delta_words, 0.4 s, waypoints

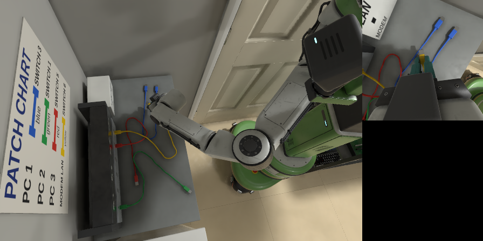R -31 866 452, -37 86 35, 68 0 73, 13. Base. Camera 919, 11 91 41, 99 -12 0

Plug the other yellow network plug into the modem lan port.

R left 53 up 5 away 10 ccw 25 close 13 B500500500
